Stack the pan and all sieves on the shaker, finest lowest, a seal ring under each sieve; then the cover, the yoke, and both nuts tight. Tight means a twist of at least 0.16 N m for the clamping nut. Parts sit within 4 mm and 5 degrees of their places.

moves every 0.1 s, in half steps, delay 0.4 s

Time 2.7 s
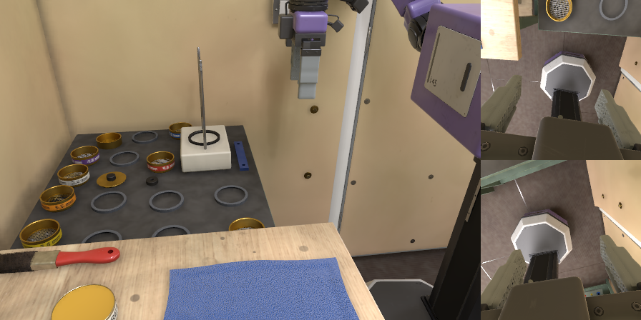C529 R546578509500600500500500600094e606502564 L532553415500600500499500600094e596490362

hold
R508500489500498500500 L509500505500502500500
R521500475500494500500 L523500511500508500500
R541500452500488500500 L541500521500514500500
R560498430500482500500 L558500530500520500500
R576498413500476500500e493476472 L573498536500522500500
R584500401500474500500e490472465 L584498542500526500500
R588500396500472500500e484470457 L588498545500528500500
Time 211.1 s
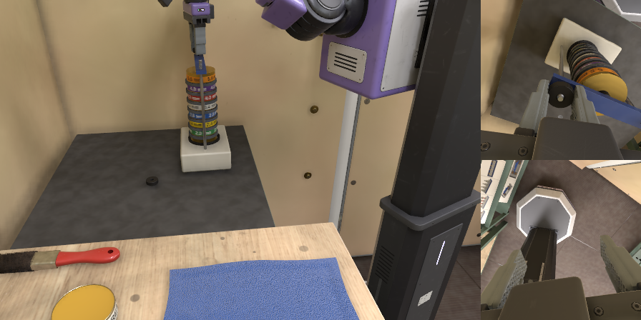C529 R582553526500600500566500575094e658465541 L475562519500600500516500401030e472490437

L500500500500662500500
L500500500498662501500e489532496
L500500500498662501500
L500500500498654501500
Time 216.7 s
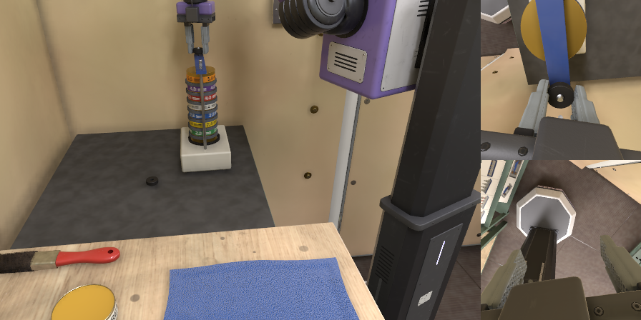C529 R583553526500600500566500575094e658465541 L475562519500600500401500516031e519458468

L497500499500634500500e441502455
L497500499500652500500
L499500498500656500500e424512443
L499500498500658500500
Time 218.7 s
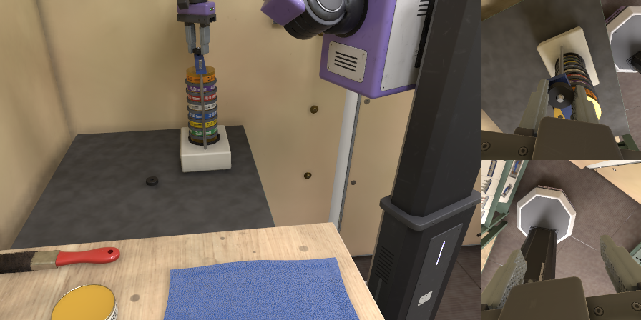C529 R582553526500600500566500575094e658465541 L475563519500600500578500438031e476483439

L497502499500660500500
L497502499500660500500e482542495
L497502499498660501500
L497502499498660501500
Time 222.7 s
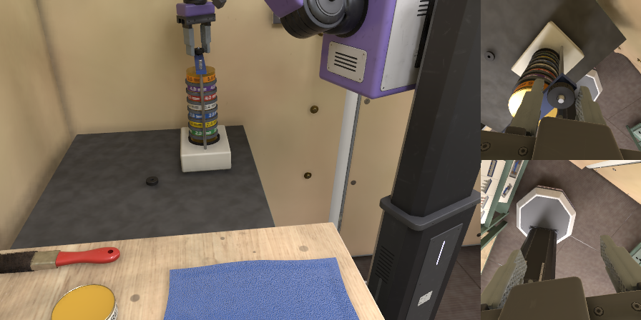C529 R582553526500600500566500575094e658465541 L475563519500600500561500579042e491467448

L500500500502344499500
L500500500501344502500e571482551
L500498500501344502500
L500498500501352502500
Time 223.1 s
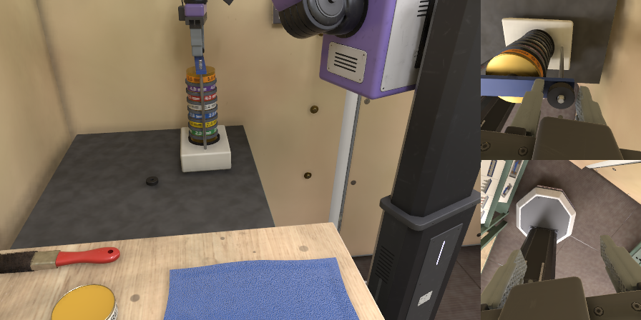C529 R582553526500600500566500575094e658465541 L475563519500600499480501598042e502461456

L500498500500392500500
L500500500500438500500
hold
hold
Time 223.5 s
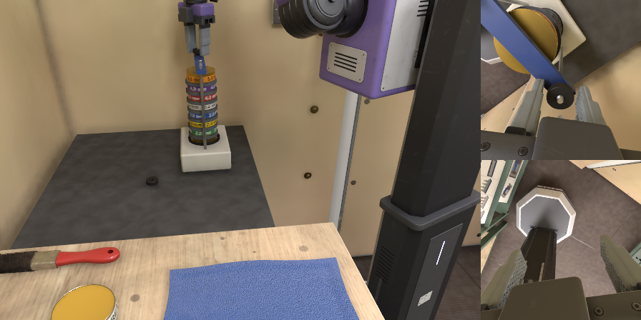C529 R582553526500600500566500575094e658465541 L474563519500600499413500549042e514458464

hold
hold
L500498500
L501498502500500500478
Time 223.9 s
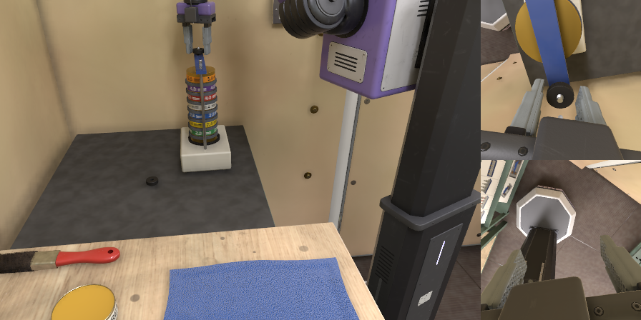C529 R582553526500600500566500575094e658465541 L474563519500600499403500524042e517458467

hold
hold
hold
L498500501500508500500
L498500501502548499500
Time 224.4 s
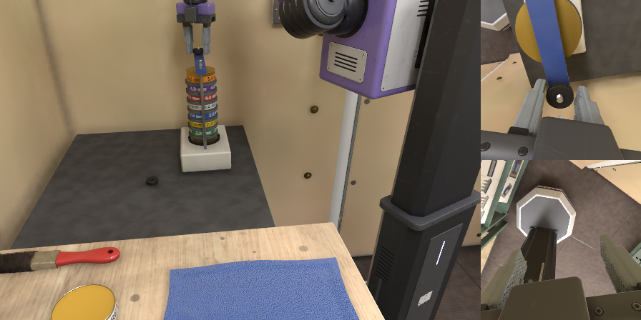C529 R582553526500600500566500575094e658465541 L475563519500600499403500524030e517458467

L498500501502594499500
L498500501502632499500e438504449
L498500501502650499500
L498500501502654499500
L498500501502656499500e422522444
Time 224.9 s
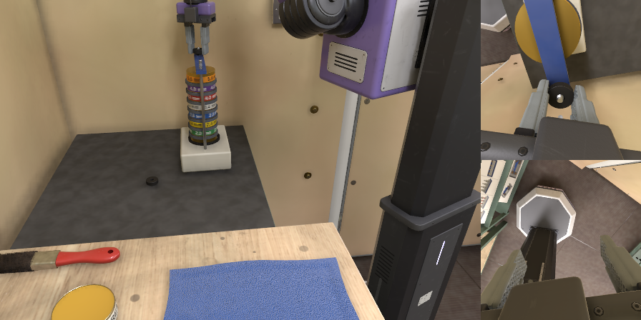C529 R583553526500600500566500575094e658465541 L475563519500600499406500535030e515458465

L498500501500656500500
L498500501500656500500e421536445
L500500500500656500500
L500500500500656500500
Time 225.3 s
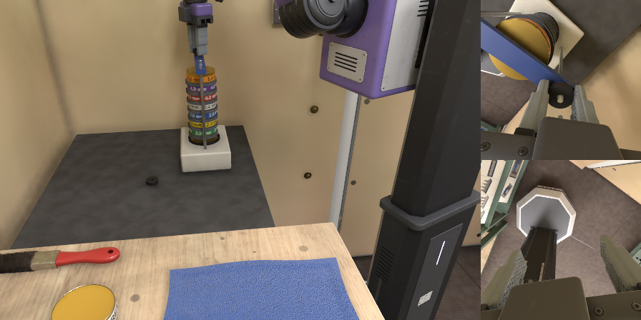C529 R582553526500600500566500575094e658465541 L474563519500600500459500591030e504460457

L500500500500656500500e429552454
L499500498500656500500
L499500498500656500500
L497500499500656500500e442562466
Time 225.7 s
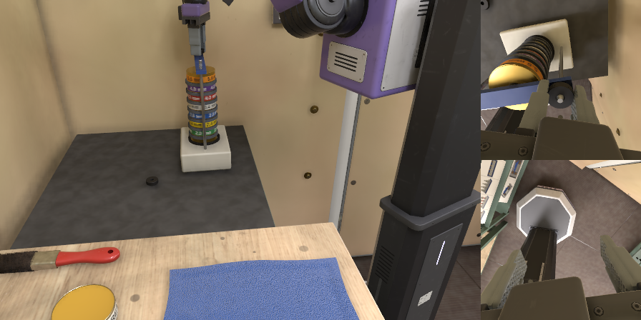C529 R582553526500600500566500575094e658465541 L475563519500600500543500590030e492466449

L497500499500656500500
L497500499500656500500
L497500499500656500500e458560478
L497500499501656502500
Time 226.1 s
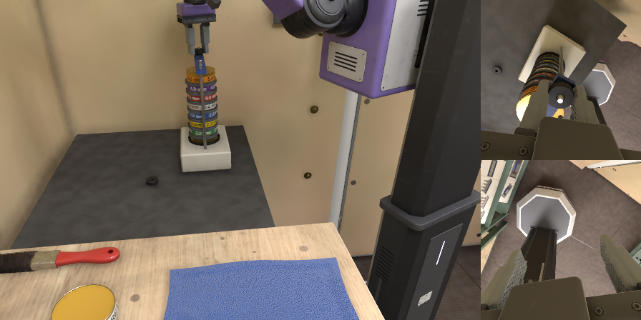C529 R582553526500600500566500575094e658465541 L475563520500600500596500527030e482474442

L497500499501656502500
L497500499501656502500e472554487
L497500499501656502500
L497500499501652502500
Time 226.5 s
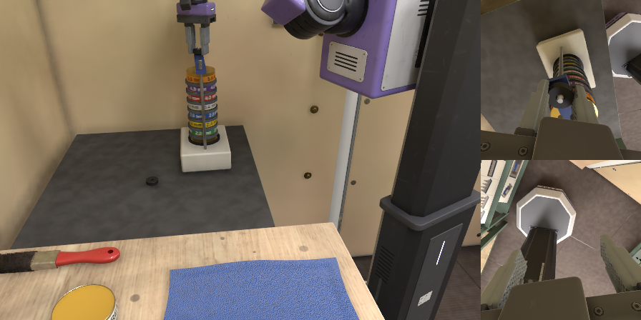C529 R583553526500600500566500575094e658465541 L475563519500600500583500445030e475484439

L496500500501630502500
L496500500501604502500
L496500500501584502500
L496500500500574500500e492520497
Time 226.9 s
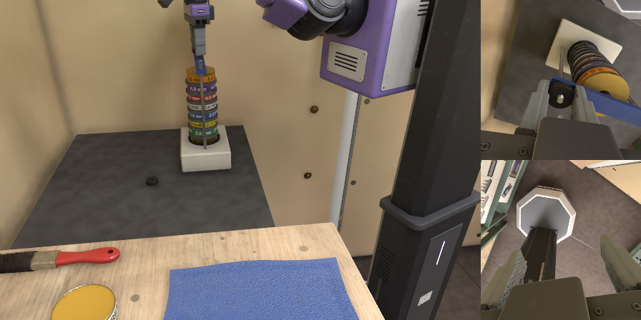C529 R583553526500600500566500575094e658465541 L475563519500600500513500401030e471492437

L496500500500570500500
L496500500500570500500
L496500500501570502500
L496500500501570502500
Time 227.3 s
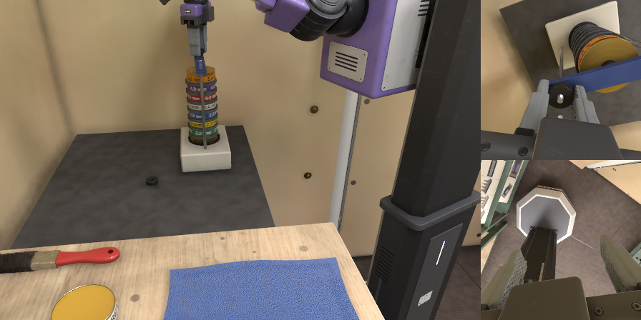C529 R583553526500600500566500575094e658465541 L475563519500600501456501410030e470495436

L496500502501570502500
L496500502500568500500
L497500499500550500500
hold
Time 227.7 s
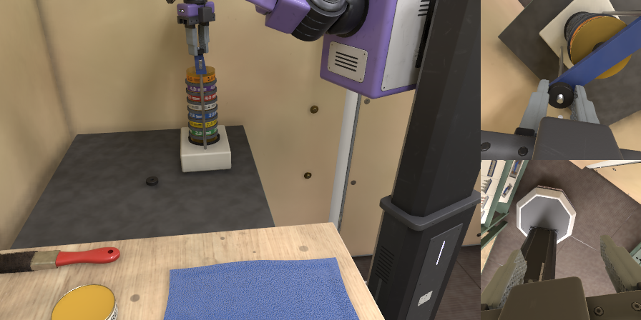C529 R583553526500600500566500575094e658465541 L475563519500600500425500433030e469498436

hold
hold
L500500496498502501500
hold
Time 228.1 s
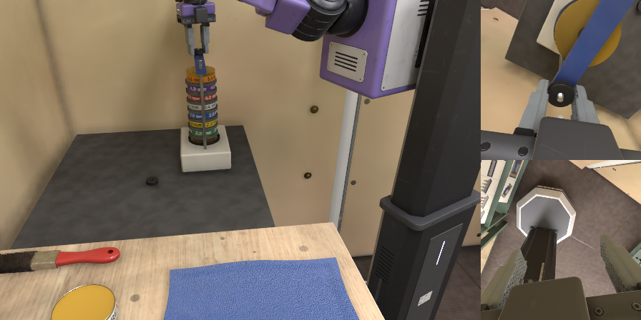C529 R583553526500600500566500575094e658465541 L474563520500600501408500461031e468499436

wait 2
L499500494498518501500
L498500492496536500500
L498500492496552500500e496512502
L498500492496554500500
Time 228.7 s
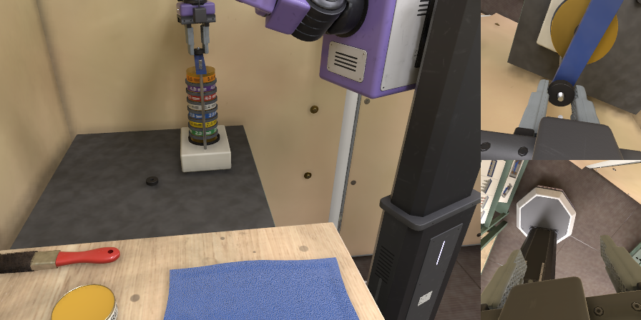C529 R583553526500600500566500575094e658465541 L474563520500600501407500464031e468499436

L497500495498540501500
hold
hold
hold
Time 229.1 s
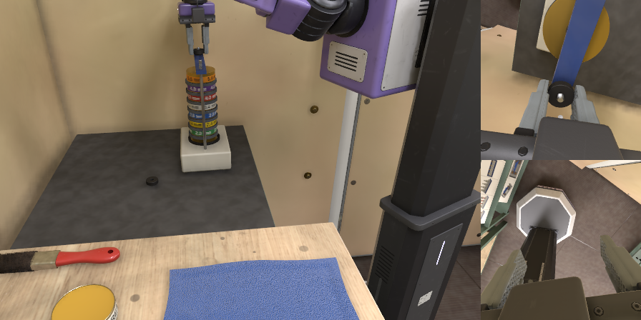C529 R583553526500600500566500575094e658465541 L475563519500600500401500485030e468501436

hold
L496500497500510500500
L495500498500518500500
hold
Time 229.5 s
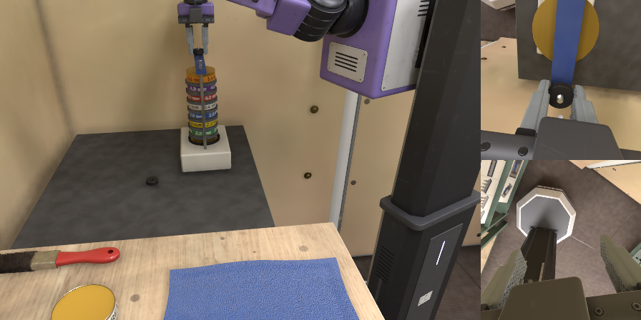C529 R583553526500600500566500575094e658465541 L475563519500600500400500495029e468501436

L495502498498512501513
hold
hold
hold
L503500501500500500500
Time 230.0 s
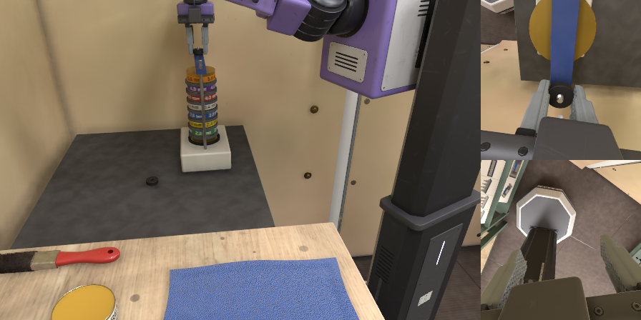C529 R583553526500600500566500575094e658465541 L475563519500600500400500502029e468502436

hold
L503498501500492500500
L502500499500452500500
L499500498500404500500
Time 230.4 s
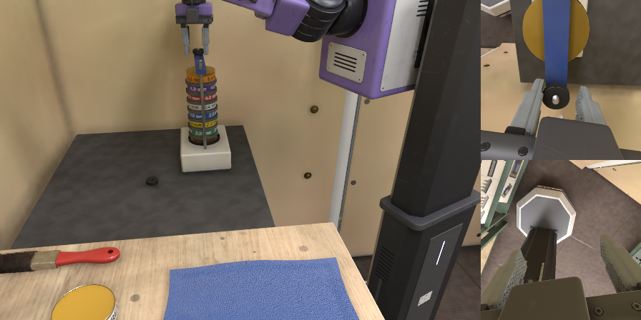C529 R582553526500600500566500575094e658465541 L473563519500600499400500503042e468502436

L500500500500366500500
L500498500501348502500e509474500
L503498501501342502500
L502498499501340502500
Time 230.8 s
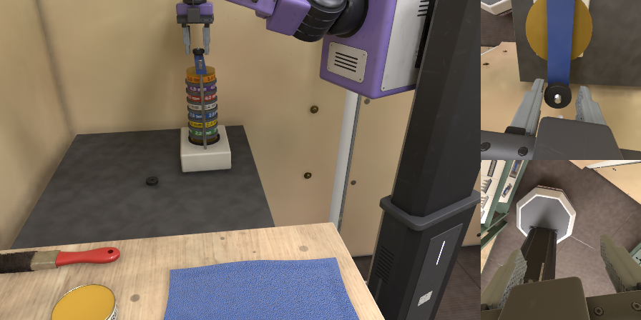C529 R582553526500600500566500575094e658465541 L474563519500600499400500492042e468500436

L500500500501340502500e513466505
L499500498500348500500
L500500500500390500500
L500500500500436500500
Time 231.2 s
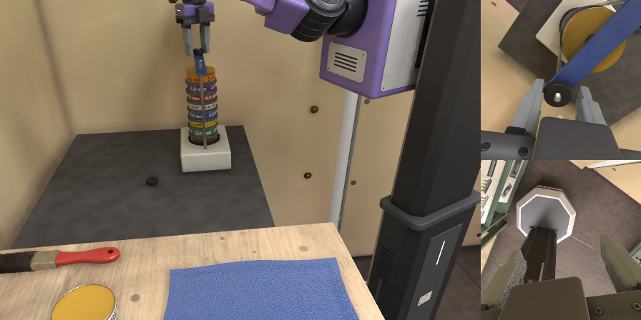C529 R582553526500600500566500575094e658465541 L474563519500600499437499422042e470496436

hold
hold
hold
hold
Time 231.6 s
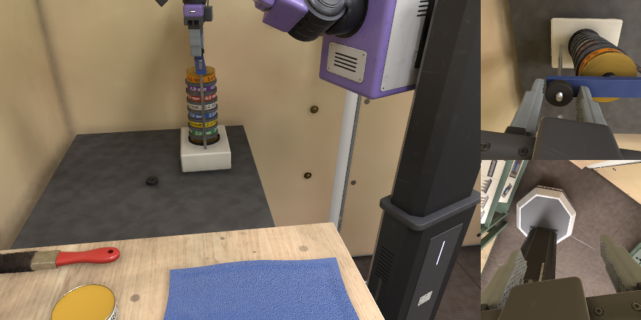C529 R582553526500600500566500575094e658465541 L474563519500600500508500400042e472491437

L503498501
L504498500
hold
L503498501500500500478
hold
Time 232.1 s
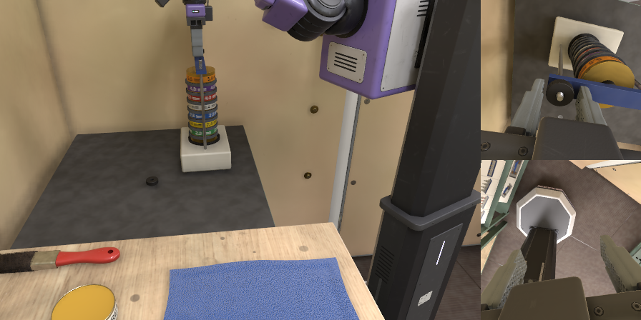C529 R582553526500600500566500575094e658465541 L474563519500600499514499401042e472491437

hold
hold
L501500497500504500500
L502500499500522500500
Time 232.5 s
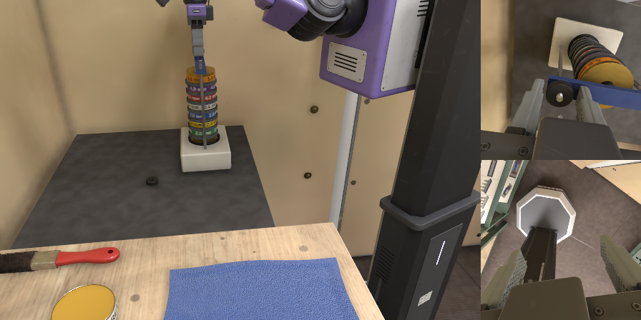C529 R582553526500600500566500575094e658465541 L474563519500600500514500401030e472491437

L502500499502542499500
L502500499502558499500
L501500497500564500500
L499500498500568500500
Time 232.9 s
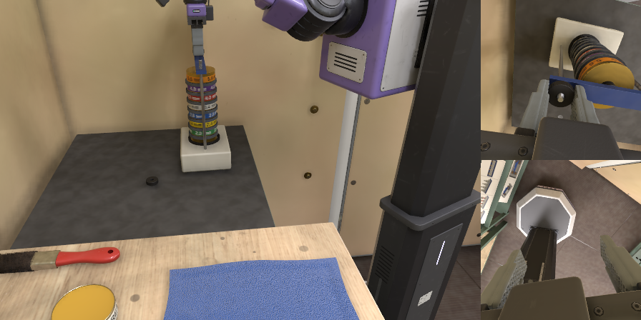C529 R582553526500600500566500575094e658465541 L474563519500600500512500401030e472491437

L499500498500572500500
L499500498500572500500e491522495
L501500497500570500500
L501500497500570500500
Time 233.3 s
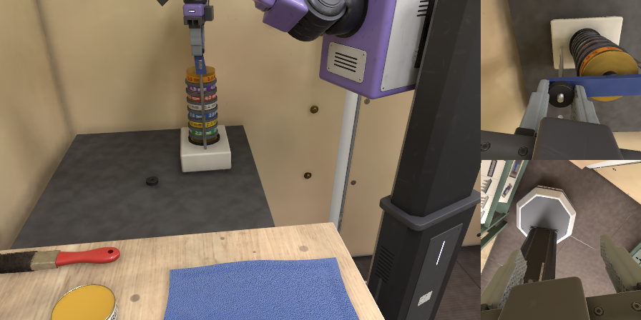C529 R582553526500600500566500575094e658465541 L475563519500600500481500402031e471493437

L501500497500570500500
L501500497500570500500
L499500498500568500500
L499500498500568500500
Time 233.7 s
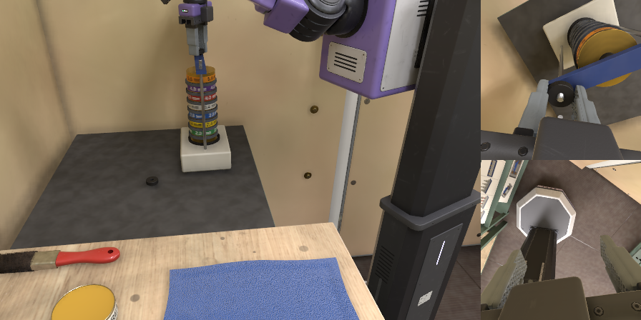C529 R582553526500600500566500575094e658465541 L475563519500600500445500416031e470496436

L499500498500566500500
L499500498500550500500
hold
hold
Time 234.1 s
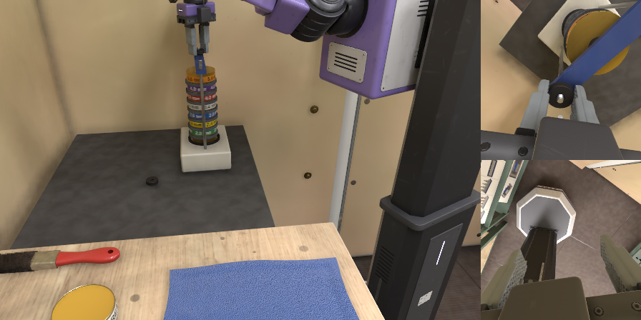C529 R582553526500600500566500575094e658465541 L475563519500600500419500441031e469498436

hold
hold
L497500499500502500511
hold
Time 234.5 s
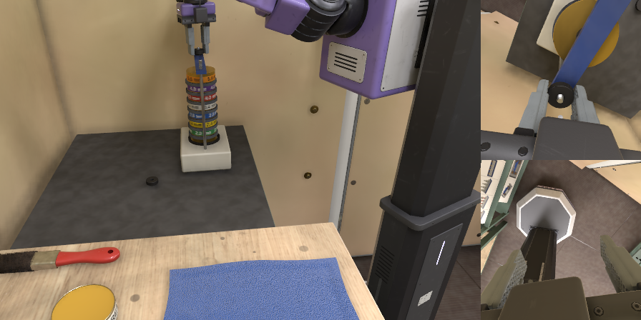C529 R582553526500600500566500575094e658465541 L475563519500600500408500460031e469499436

hold
hold
hold
hold
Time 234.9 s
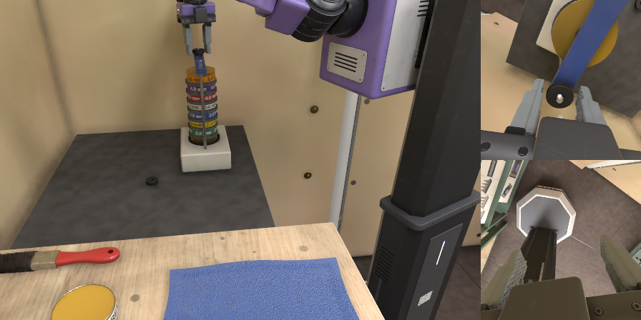C529 R582553526500600500566500575094e658465541 L474563519500600500408500460042e469499436

L502496499501474502500e500500500
L502492499499442503500
L500484500501402502500
L500476500500372500500
L500470500500352500500e516460501
L502464499500344500500e519454502
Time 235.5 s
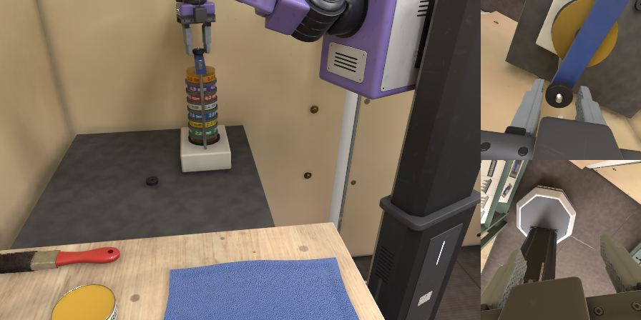C529 R582553526500600500566500575094e658465541 L474563519500600500413500451042e469499436

L502462499500340500500
L500462500500340500500
L500464500500340500500
L500468500500344500500e537440507
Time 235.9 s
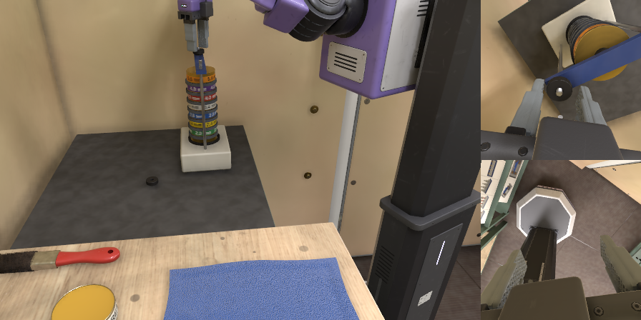C529 R582553526500600500566500575094e658465541 L474559519500600500468500405042e471493436

L500474500500362500500e534448506
L500482500500388500500e529458506
L500488500500428500500e520472506
L500494500500462500500
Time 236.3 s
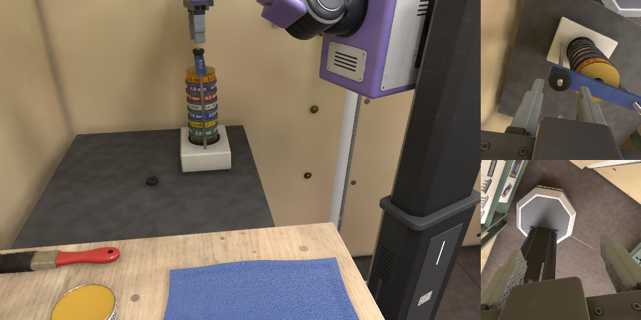C529 R582553526500600500566500575094e658465541 L475553519500600500552500415042e476483436

L500498500
hold
hold
hold
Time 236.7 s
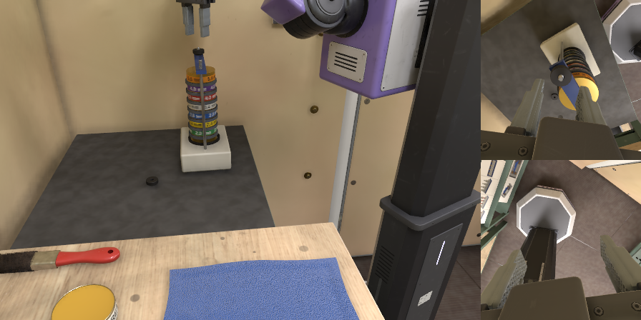C529 R582553526500600500566500575094e658465541 L475550519500600500587500450042e480478437

B500500504
B500500516
B500500534
L498500496 B500500552
R496500497 B500500564
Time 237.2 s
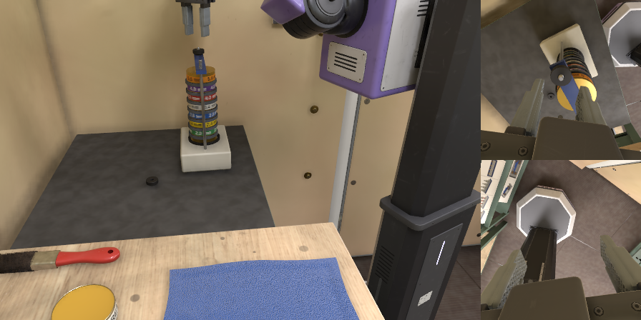C529 R582553526500600500566500575094e658465541 L474550519500600500588500452042e480478437

L497500493 B500500571
L498500496 B500500571
R500500500 B500500566
B500500554
